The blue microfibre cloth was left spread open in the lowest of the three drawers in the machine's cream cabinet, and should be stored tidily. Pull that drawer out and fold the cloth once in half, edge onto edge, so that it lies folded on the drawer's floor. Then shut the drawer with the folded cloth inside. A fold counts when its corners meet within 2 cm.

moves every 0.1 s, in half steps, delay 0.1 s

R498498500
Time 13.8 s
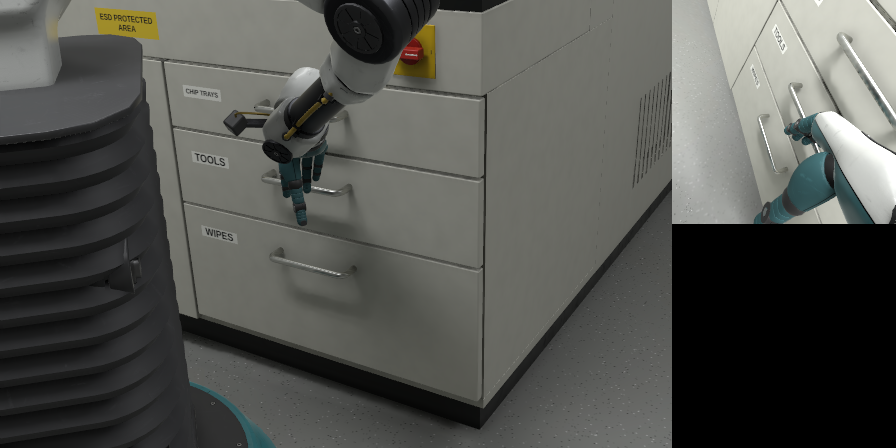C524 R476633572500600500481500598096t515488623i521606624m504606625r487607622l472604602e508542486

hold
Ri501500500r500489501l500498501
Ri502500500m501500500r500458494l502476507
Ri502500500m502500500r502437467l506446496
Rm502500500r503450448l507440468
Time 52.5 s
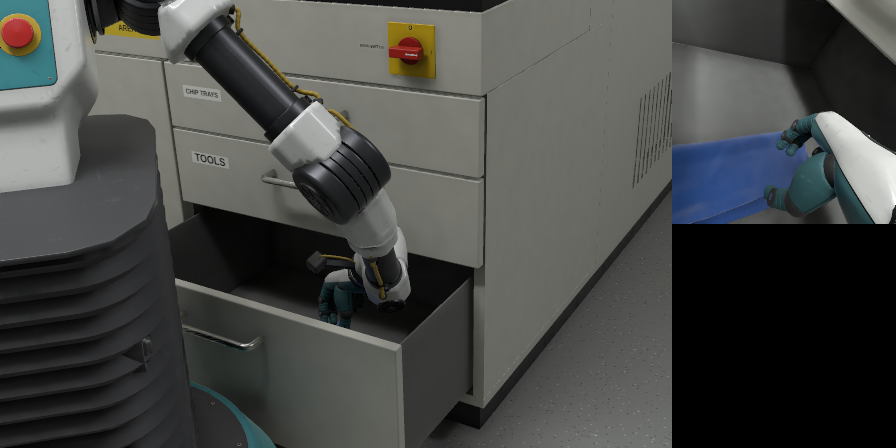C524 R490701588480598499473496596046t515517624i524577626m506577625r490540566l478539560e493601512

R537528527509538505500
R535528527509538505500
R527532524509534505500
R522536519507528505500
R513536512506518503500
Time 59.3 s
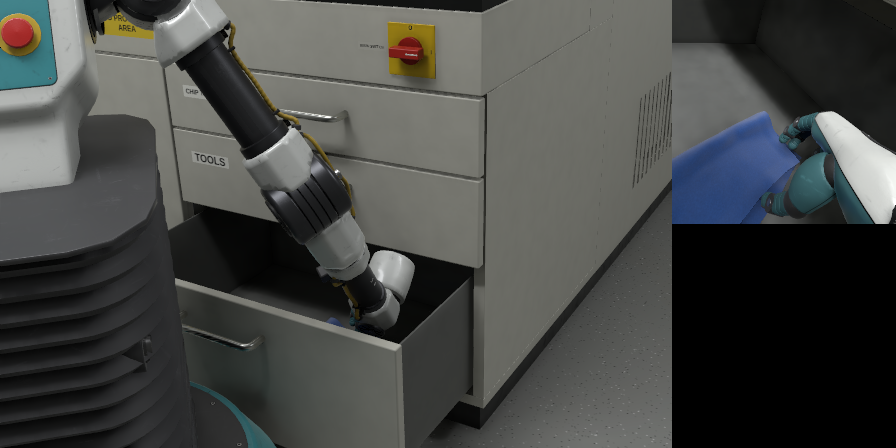C524 R497709599474596508504493600075t515503624i524592625m506593625r490540566l479540558e485609520

R467456457510464503500t500498500l500499501
R471450462510462503500
R473448462510462503500l500499501
R473446462512462502500
R473446460514462504500
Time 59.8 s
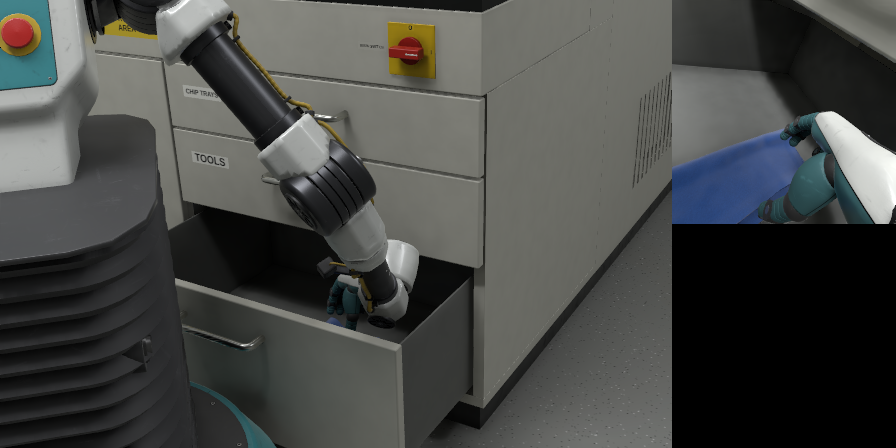C524 R489698589470595508475485596080t515499624i524594626m506594625r490540566l478539559e493601511

R476446456516464504500
R476448452517466506500
R477452448519468507500
R480456451519472507500
R484460453517476506500
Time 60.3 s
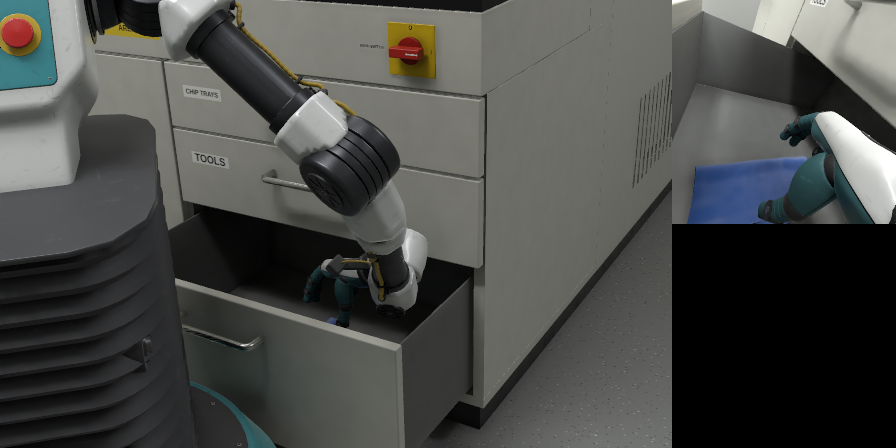C524 R483687579464593511450471582080t515499624i524594626m506594625r490540566l478539560e499592504

R487466462515480506500
R488470468515484506500
R493480477511490506500
R496488487
hold
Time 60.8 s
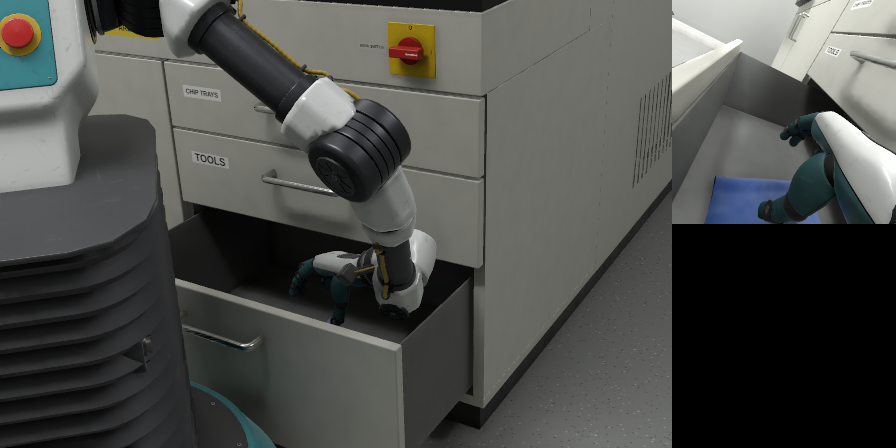C524 R481680571459589517441459570080t515499624i524594626m506594625r490540566l478539560e501588501

hold
R498498500500498498500t500502500m500499500
R496508499499492494500t500513500i500489500m500488500
R494518501498486488500
R492528501498480482500t500512500i500490500m500488500
R490532501499474478500t500504500m500495500
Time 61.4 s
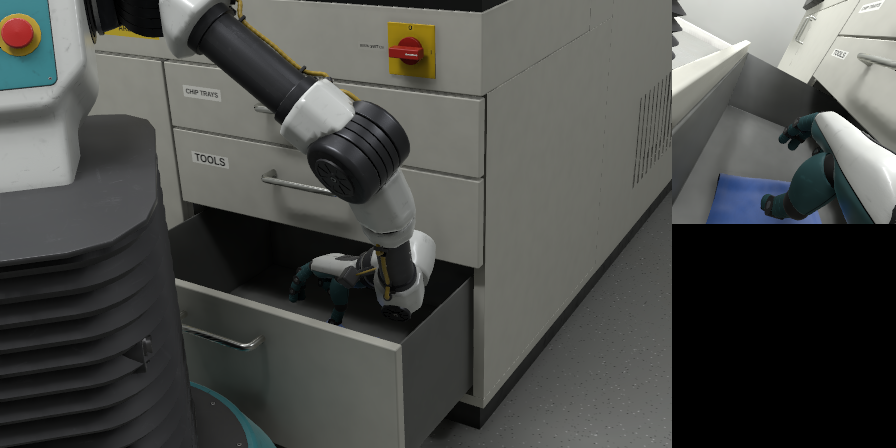C524 R480683571462591514435463567058t515511624i524584626m506583625r490540566l478539560e500590503

R490538499497470475500t500503500i500495500m500495500
R492540499495468475500t500503500i500495500
R490544499496468473500t500501500i500499500m500499500
R486548498497466473500t501508499i500496499m500496499r500500498l501500498
R486554498497466475500t500502500i500498500m500498500r500500499l501500500
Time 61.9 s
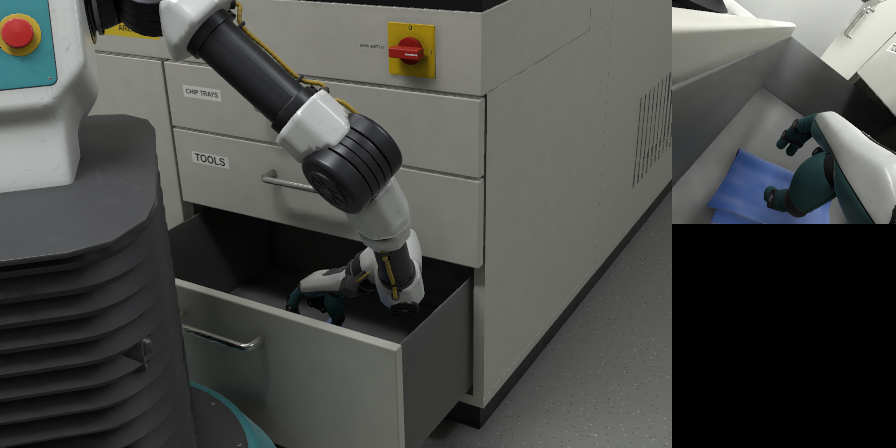C524 R478694571479598504415480548047t515516624i524578626m506577625r490540566l478539560e497596509

R491560495497468477500t500507499i500495499m500496499r500500498l500501499
R499564490496472481500t500497500i500501500m500502500r500500501l500500501
R506566483496478485500
R506558487497486492500t500496501
R503548492499492496500
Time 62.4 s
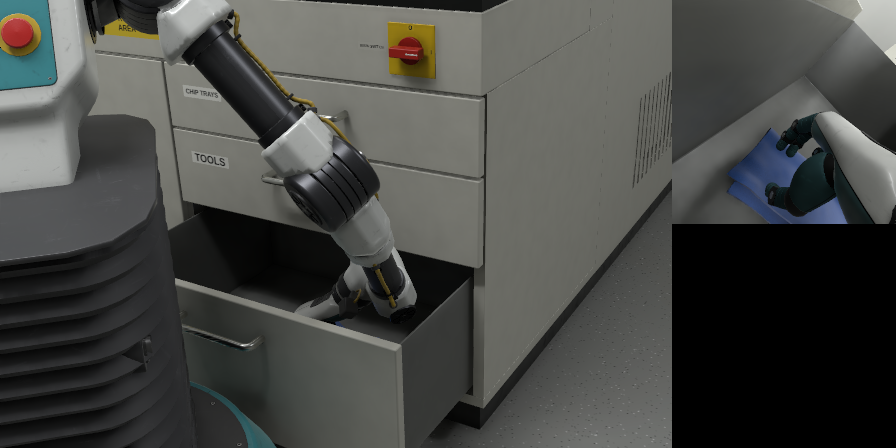C524 R478710568495600499404495527044t515517624i524577625m506576625r490540566l479539560e489606518

R500526498
R500510500
hold
hold
hold
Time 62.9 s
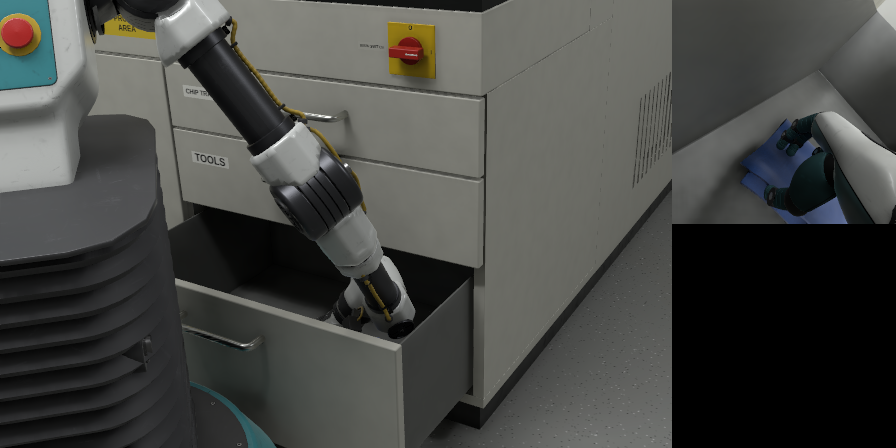C524 R478715568496600498403496525045t515517625i524577625m506577625r490540566l479539560e486609521

R500498500
R498502500
R498506500
R498508500
R498510500
R498510500
R498510500
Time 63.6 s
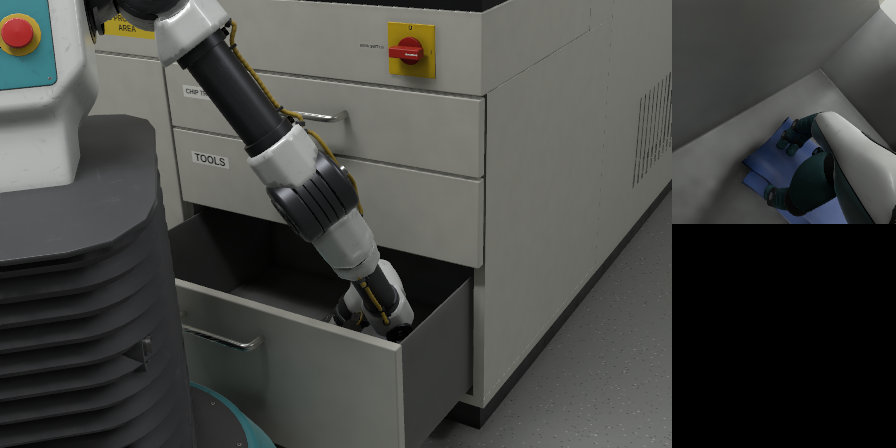C524 R478718568495600498403496525045t515517625i524577625m506577625r490540566l479539560e484610523

R500508500
R500506498
R500496500
Rm501500501
hold
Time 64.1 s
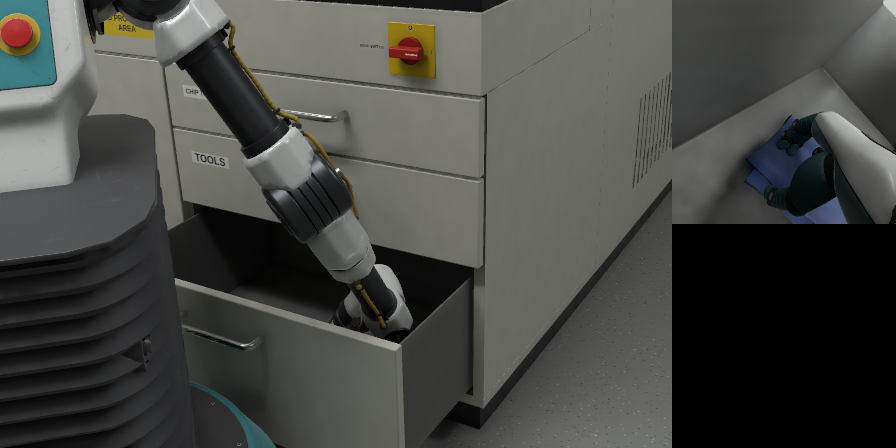C524 R478719568495600498403496525045t515517625i524577625m506577625r490540566l479539560e483611524

hold
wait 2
Rt500505499i500495500m500495500
R498496500500500498500t500505500
R494496499t500505500i500495500m500495500
R494496499t500504500i500496500m500495500
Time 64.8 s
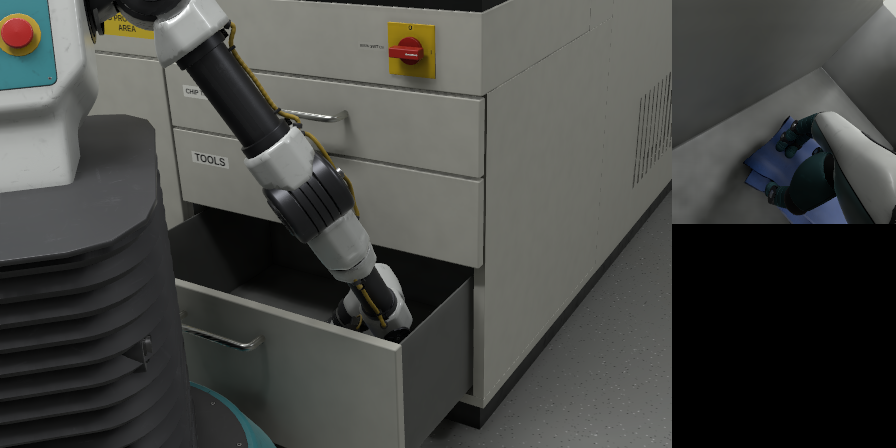C524 R478719568496600498403497525036t515521624i524573625m507572625r490540566l479539560e484611524

R494498499t500504500i500496500m500495500
R494498501t500504500i500496500m500495500
R492498501t500504500i500496500m500495500
R492498501t500504500i500496500m500495500
R494498501t500505500i500496500m500495500
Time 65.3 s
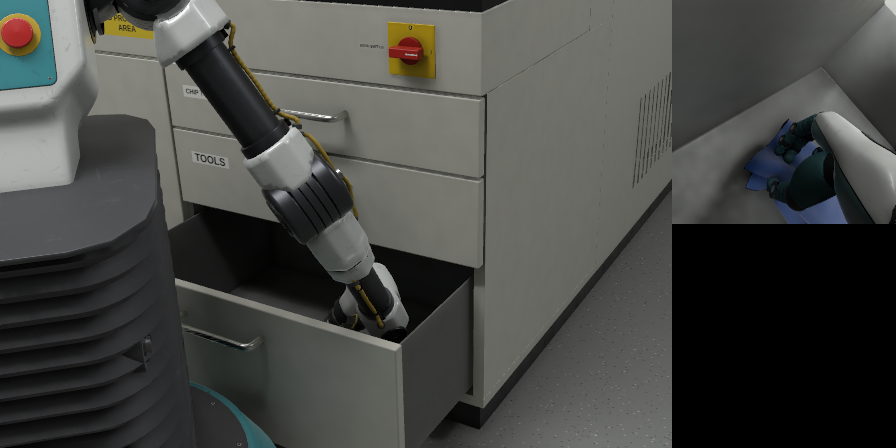C524 R476719569496600498403497525025t515526625i524566625m507565625r490540566l479539560e483611523

R494496501t500505500i500496500m500495500
R494496501t500505500i500496500m500495500
R494498501t500505500i500496500m500495500
R494498501500500502500t500505500i500496500m500495500
R494498501t499505500i500496500m500495500
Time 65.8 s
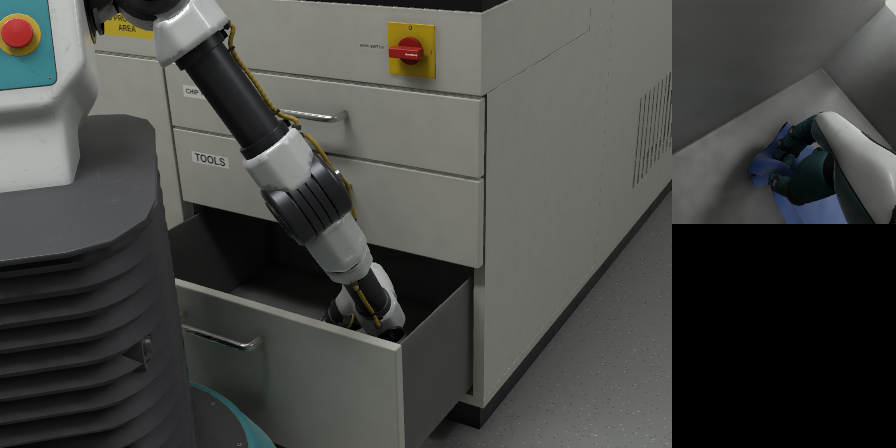C524 R475719569496600498403496525011t516532625i524560625m507558625r490540566l479539560e483611523

R494498501t499506500i500496501m500495500
R494498501502500502500t500507499i500496500m499494499
R494496501t500508499i500495500m499494500
R492498499502500502500t500504499i500494499m500494499
R492498501500500502500i500494500m500498499
